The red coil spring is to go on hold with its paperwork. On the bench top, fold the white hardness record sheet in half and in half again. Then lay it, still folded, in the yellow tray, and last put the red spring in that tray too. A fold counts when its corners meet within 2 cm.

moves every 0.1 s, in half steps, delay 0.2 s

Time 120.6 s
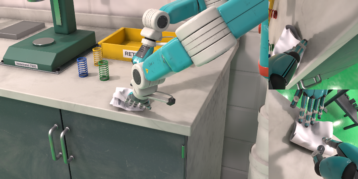C527 R503603483516598513425521438000t521555558i517591568m503527542r493524539l486525536e556554516 L495614443469593482500481402021t537431549i518404562m502397566r489403563l474418555e529545398

hold
L502504498i502508508m503505505
Li502508508m503504504
hold
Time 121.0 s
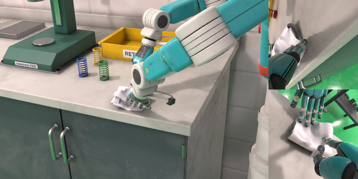C527 R503603483516598513425521438000t521555558i517591568m503527542r493524539l486525536e556554516 L495614443469593482500481402020t537431549i518405563m502397566r489403563l474418555e529545398

Li502508508m503505505
R505492507 L510506498494504499500
R511484518500498500500 L523506502494512499500m503505506
R521482527500490500500 L534506507494520499500i503508508m504505505
R528488534500480502500 L540506510494522501500
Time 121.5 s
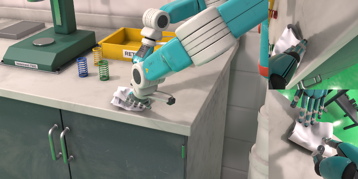C527 R503602484516598513425521437000t521555558i517591568m503527542r493524539l486525536e557553518 L496614443469593482498481402020t537431549i516405564m501399567r489403563l474418555e529545397

R532496535500474502500 L542506509492522501500i505508507
R531502531500472500500 L544506509492524501500i505507507m506504504
R529506530500470498500 L542508507494526499500m507503504
R529506530500470500500 L542508507494524499500i506506506
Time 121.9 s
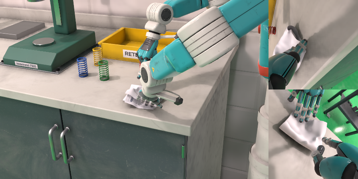C527 R509600492513598516437521425000t521555558i517591568m503527542r493524539l486525536e561553525 L504614446466593488481480404018t537431549i516406565m501400568r489403563l474418555e530545396

R529506528500470500500 L540508508492524501500
R528506526500472500500 L538508508492522501500m507504504
R522504521500478500500 L529508505494518501500i507507506m507503503
L516508499
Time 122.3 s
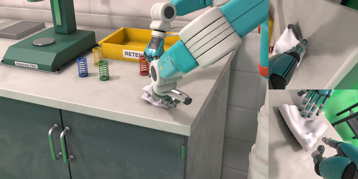C527 R514602497510598518454521414000t521555558i517591568m503527542r493524539l486525536e564554530 L512614448465594493466481408020t537431549i516405564m502399567r489403563l474418555e530545395

R505500503 Lm507504503
hold
Lm506505504
hold
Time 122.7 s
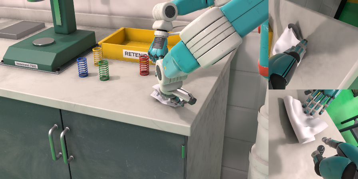C527 R515602499509598519458521411000t521555558i517591568m503527542r493524539l486525536e565554530 L514614449465594495463481409020t537431549i518405564m503398566r489403563l474418555e530545395

R502500500 Lm505505505
R501516496
R500534490
R500542486
R502542486
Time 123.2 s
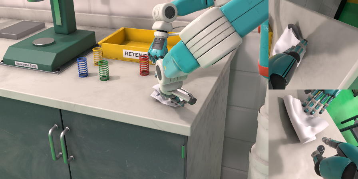C527 R515605498509598519458521412000t521555558i517591568m503527542r493524539l486525536e565556529 L514614449466594495463481409020t537431549i518405564m504399566r489403563l474418555e530545395

R504534489 Lm504505506
R507524495 Li506508507
R506518501
R507516503 Lm504505505
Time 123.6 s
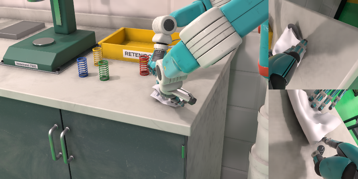C527 R515613496509598519458521412000t521555558i517591568m503527542r493524539l486525536e564559525 L514614449466594495463481409020t537431549i518405564m504398567r489403563l474418555e530545395

R505512503
L501506496m503504504
L499496496m503505505
L497484496
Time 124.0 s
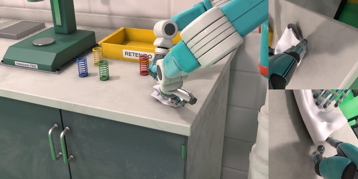C527 R515615496508598518458519411000t521555558i517595563m503527542r493524539l486525536e565560525 L514614449465594495463481409019t537431549i518406564m504399567r489403563l474418555e530545395

L489466498i504506506
L481450497i501502503m499500500
L465446498i497496497m497496496
L451454498498500500500i496494494m497496496
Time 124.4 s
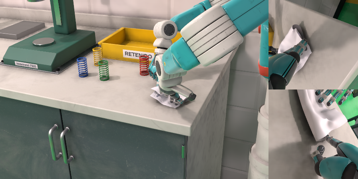C527 R515615496508598517458519411000t521555558i517596563m503527542r493524539l486525536e565560525 L512609448465593493462479410014t537431549i523412570m507403572r489403563l474418555e531542394

L445468501498498498500i495495494
R504502501 L452480506497498496500m499499498
L473488506m499499499
hold
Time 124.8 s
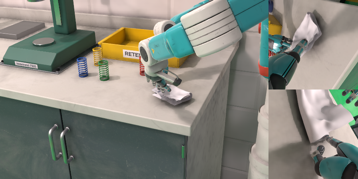C527 R515615496508598517458519411000t521555558i517596563m503527542r493524539l486525536e565560525 L502601448466594491463478410018t537431549i518408567m504399568r489403563l474418555e529540396

hold
hold
L517504505500494500500i500501500
L532512511500488500500i500498498
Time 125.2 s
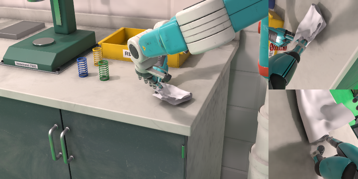C527 R515615496508598518458519411000t521555558i517596563m503527542r493524539l486525536e565560525 L500600448467594491463478410019t537431549i517407566m503398567r489403563l474418555e528540396

L536520512500488500500
L532528511500490500500
L519536507i500500499e492514515
L506542501i500500499e491514518
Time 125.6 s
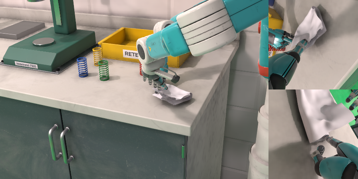C527 R515615496508598518458519411000t521555558i517596563m503527542r493524539l486525536e565560525 L505603450467594489469478407019t537431549i517406565m503399567r489403563l474418555e528542397

L500536500e491512518
L502528500
L502522500
L502518500
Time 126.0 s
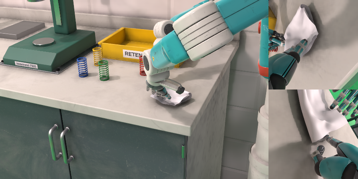C527 R515615496508598518458519411000t521555558i517596563m503527542r493524539l486525536e565560525 L506611451468594488470478407019t537431549i517406564m503399567r489403563l474418555e527544399

hold
L504504499m501502502
hold
Li502501502m502503503
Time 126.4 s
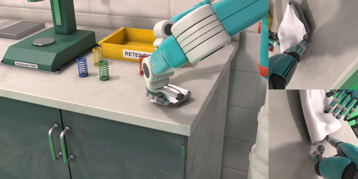C527 R515615496508598518458519411000t521555558i517596563m503527542r493524539l486525536e565560525 L506614450468594489471479407021t537431549i516405562m501397565r489403563l474418555e527545400

Lm502503504
Li502502503m503504504
Li502502503m503504505
Li503503503
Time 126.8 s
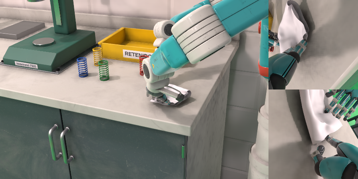C527 R515615496508598518458519411000t521555558i517596563m503527542r493524539l486525536e565560525 L506614451468594489470479407021t537431549i517404563m502397565r489403563l474418555e527545400

Li503501502
Li503502503m503504505
Li503503503m503505505
L502502500m503505505
Li502505505m503505505
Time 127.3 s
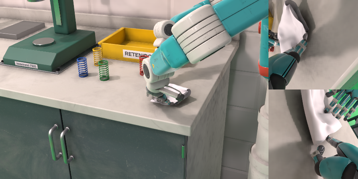C527 R515615496508598518458519411000t521555558i517596563m503527542r493524539l486525536e565560525 L506614451468594490470480407020t537431549i517405564m503398566r489403563l474418555e527545400

Li503502502m503505505
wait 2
L503504506496506501500i503502501m502505505
L502504514496514501500i503502501
L503504518496518503500i503501500
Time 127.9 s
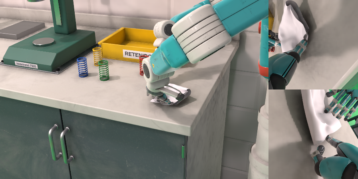C527 R515615496508598518458519411000t521555558i517596563m503527542r493524539l486525536e565560525 L506614451468594490470480407019t537431549i518406565m503399567r489403563l474418555e527545400

L502504522496520503500i503501499
L500506522494518501500i502501499m503503504
L497506521494516501500i502501499
L497506519494516503500i502500498
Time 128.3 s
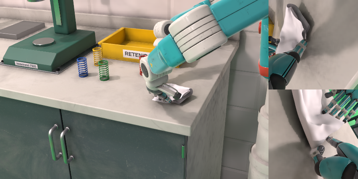C527 R515615496508598518458519411000t521555558i517596563m503527542r493524539l486525536e565560525 L506614455467594494459480411018t537431549i518406565m503400569r489403563l474418555e525546404

L497506519494514503500i502500497
L498506514496510503500i501499497m502502502
Li500499496
Li500499498
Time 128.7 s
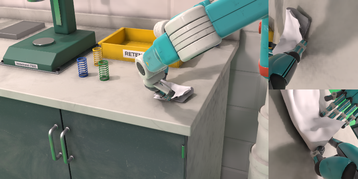C527 R515615496508598517458519411000t520555557i518595564m503527542r493524539l486525536e565560525 L505614459467594498450480416019t537431549i520405563m504400569r489403563l474418555e524547407

Li499499500
Li499498500m501502502
L502500502i498501503m500502502
L500492498
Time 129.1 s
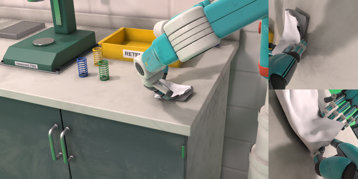C527 R515615496508598517458519411000t520555557i518595564m503527542r493524539l486525536e565560525 L505614459467594498449480416020t537431549i519404561m504399568r489403563l474418555e524547407

L501482492494494501500
L503474483496482501500m500501501
L507470479498472502500m499499498
L508472476500468502500m499498498
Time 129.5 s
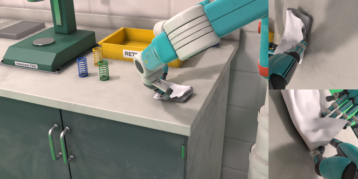C527 R515615496508598517458519411000t521555558i518596563m503527542r493524539l486525536e565560525 L505611457467594494454478414018t537431549i518405564m504401570r489403563l474418555e524545405

L508474476500466502500m499498498
L508476476500464500500
L509480482500470500500
L507488491
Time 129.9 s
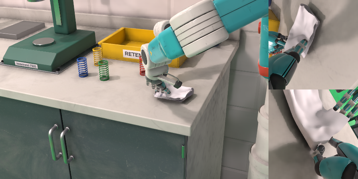C527 R515615496508598518458519411000t521555558i517596563m503527542r493524539l486525536e565560525 L506606452468594487476478405019t537431549i518405564m503399568r489403563l474418555e527542398

hold
hold
hold
hold
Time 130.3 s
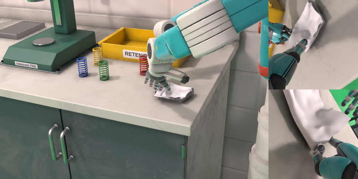C527 R515615496508598518458519411000t521555558i517596563m503527542r493524539l486525536e565560525 L506604451469594485482478404019t537431549i518405564m503399568r489403563l474418555e529541396

hold
L502500500
L502500500498500500500
L504500499
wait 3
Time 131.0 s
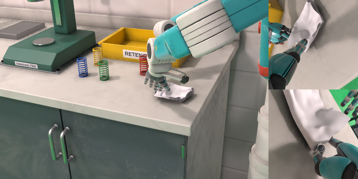C527 R515615496508598518458519411000t521555558i517596563m503527542r493524539l486525536e565560525 L506604451469594484482478404019t537431549i518405564m503399568r489403563l474418555e528541396

L507508507498496486500
L512518510496494474500
L512526512496494474500e481510533
L511532508497496482500e485512531
L507528503
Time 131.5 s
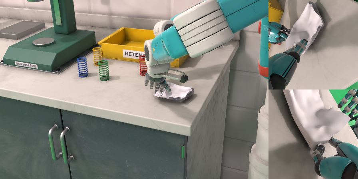C527 R515615496508598518458519411000t521555558i517596563m503527542r493524539l486525536e565560525 L508607452481596481482478404019t537431549i518405564m503399568r489403563l474418555e526542400

L504522499
L502518498
L502516500
L502510500
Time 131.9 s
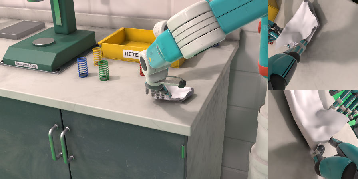C527 R515615496508598518458519411000t521555558i517596563m503527542r493524539l486525536e565560525 L508613452486597480482478404019t537431549i518405564m503399568r489403563l474418555e525545403

hold
hold
hold
L497502505496508499500
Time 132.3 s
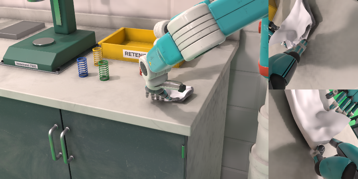C527 R515615496508598518458519411000t521555558i517596563m503527542r493524539l486525536e565560525 L508614452486597481482479404021t537431549i518405564m502396564r489403563l474418555e525545403

L492502511496516499500m501504505
L488502516498522498500m502504505
L488502514498522498500m502505506
L488502514496522499500
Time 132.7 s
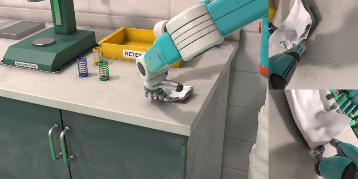C527 R515615496508598518458519411000t521555558i517596563m503527542r493524539l486525536e565560525 L507614454486597482473479406021t537431549i518405564m503396564r489403563l474418555e524546406

L488500514496522501500m501506507
L488502514496522501500
L488502514498520500500m500506507
L488502514498520500500m499506507
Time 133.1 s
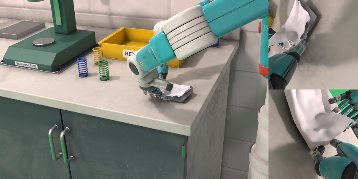C527 R515615496508598518458519411000t521555558i517596563m503527542r493524539l486525536e565560525 L504614457484597484460479411021t537431549i518405564m504397565r489403563l474418555e523548410

L488502514496520501500m498507507
L488502514496520501500m498507508
L490502512496518503500m497507508
L493502507496512503500
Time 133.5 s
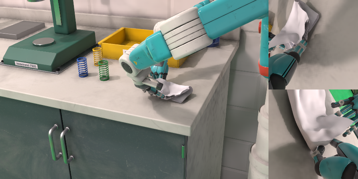C527 R515615496508598518458519411000t521555558i517596563m503527542r493524539l486525536e565560525 L501614460483598487448480417020t537431549i518405564m506398565r489403563l474418555e522549415

Lm496507508
L500504502
Lm495507507
hold
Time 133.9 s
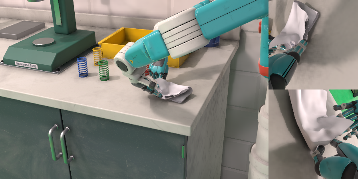C527 R515615496508598518458519411000t521555558i517596563m503527542r493524539l486525536e565560525 L500614461482598488442480421020t537431549i518405564m506398566r489403563l474418555e521550417

L504504499497496505500
L510504498499488506500m494508508
L516504497499482508500m494509509
L518504497499480508500m493509509
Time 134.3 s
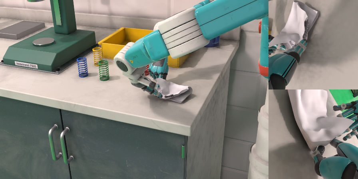C527 R515615496508598518458519411000t521555558i517596563m503527542r493524539l486525536e565560525 L500614461482598488443479420020t537431549i518405564m506398566r489403563l474418555e522550416

L518504499499482508500m493509509
L518506499499482508500e499488492
L518508499497480509500
L516506499497480509500
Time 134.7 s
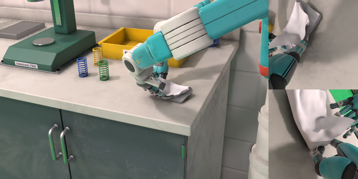C527 R515615496508598518458519411000t521555558i517595563m503527542r493524539l486525536e565560525 L503614460479597488455480413019t537431549i517405564m503399568r489403563l474418555e522548411

L514506500497486507500
Li502499499m497507506
hold
R504504501 L502506502i504499498m498506505
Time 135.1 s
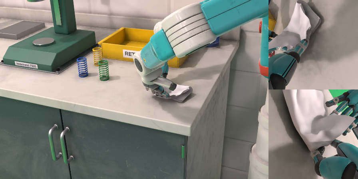C527 R515615496508598517458519411000t521555558i517595564m503527542r493524539l486525536e565560525 L506614460477597488465480408018t537431549i515406565m500400569r489403563l474418555e523546409

Li504499498m499506505
Lm499505505
Li504499498
L502506500494498503500i504499498m500504504
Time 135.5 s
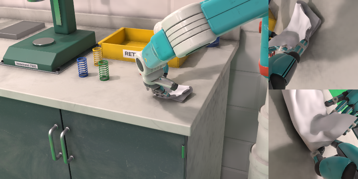C527 R515615496508598517458519411000t521555558i517595564m503527542r493524539l486525536e565560525 L506614460477597488465480408018t537431549i516406564m500401569r489403563l474418555e523546409

L506506501
L511506502495496505500i504499499m501505505
L514506502497496505500m501504504
L514506502497496505500
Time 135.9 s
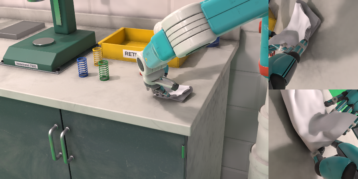C527 R515615496508598517458519411000t521555558i517595564m503527542r493524539l486525536e565560525 L507614460475596488468480407018t537431549i517406564m499401569r489403563l474418555e523546409

L510504500495498505500i504499499m504503504
Lm505502503
Li505499499m506502503
L506506501m507502502
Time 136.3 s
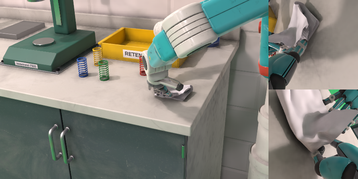C527 R515615496508598517458519411000t520555558i517595564m503527542r493524539l486525536e565560525 L508614460474596488470480407018t537431549i517406564m498401569r489403563l474418555e523546408

hold
Lm508502502
Lm508501502
R504500501 Lm509501501
R502494502 Lm507501501
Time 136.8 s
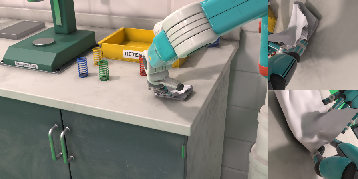C527 R515615496508598517458519411000t520555558i518595564m503527542r493524539l486525536e565560525 L508614460474596488470480407019t537431549i518405564m499400569r489403563l474418555e523546408

R497486507 Li504500500m508500500
R488480514 Lm508502502
R485472521502498500500 Lm507503503
R487460522504494499500 Li500501502m506504505
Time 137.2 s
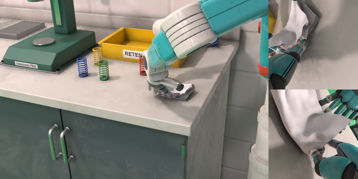C527 R513612498509598519458521411000t521555558i517591568m503527542r493524539l486525536e564559525 L508614461474596487470479407021t537431549i521403561m504397565r489403563l474418555e523546408

R493456521504490497500 Li499501502
R498470512504492499500 Li498502502
Li498502502m504504504
R504498501 Li497503503m504505505
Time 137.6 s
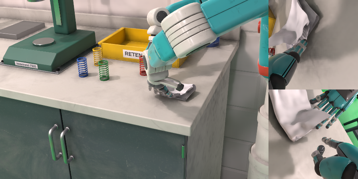C527 R511606502508597521463523410000t521555558i517591568m503527542r493524539l486525536e562555526 L508614461474596487470479407022t537431549i521403561m505397565r489403563l474418555e523546408

R504498499 L504498501500500500500i497503504m503505505
Li497504504m502506506
R504498499 Li498502503m502506506
Li499501501
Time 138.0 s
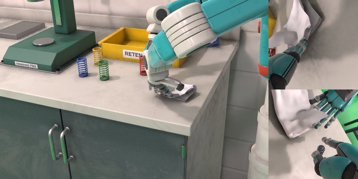C527 R511605502508597522463523410000t521555558i517591568m503527542r493524539l486525536e562555526 L508614461474596488470480407019t537431549i518407565m506399567r489403563l474418555e523546408

Li499500500m501506506
hold
Li500499499m500506506
R502494502500498500500
R501484506502494500500 L502502498496500503500m499505506
R501480508502494498500
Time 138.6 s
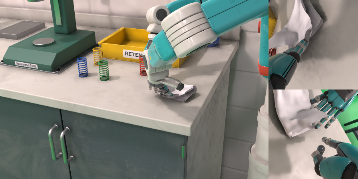C527 R511605502508597522464523410000t521555558i517591568m503527542r493524539l486525536e562555526 L508614461474596488470480407019t537431549i517406564m506399567r489403563l474418555e523546408

R501486504 L502502498m499505506
R502494502 Lm498506506
L502502500496500501500
Lm498506506
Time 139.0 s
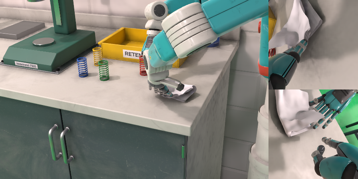C527 R511602503509597523466524409000t521555558i517591568m503527542r493524539l486525536e561553526 L508614461474596488470480407020t537431549i517405564m504398566r489403563l474418555e523546408

Li501500500
L502500498m499506507
hold
Li502500500m499507507
